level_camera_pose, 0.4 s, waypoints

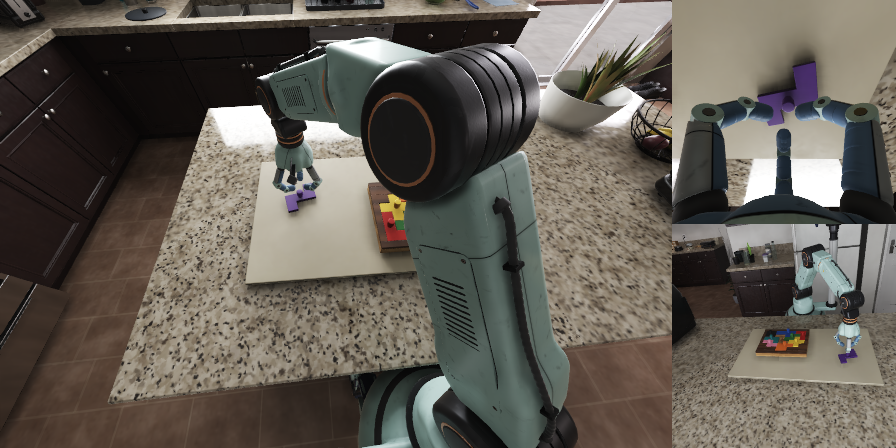R -100 484 438, 1 100 -1, -90 1 44, 28, tips 0 -22 133, 20 11 133, -19 11 133. Base. Camera 554, 0 84 54, 100 0 0
R475621360501600499410501544028t500500500i500500500m500500500 B500500500

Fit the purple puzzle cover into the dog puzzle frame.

R473625360500600500411500545029i500500499m500500499
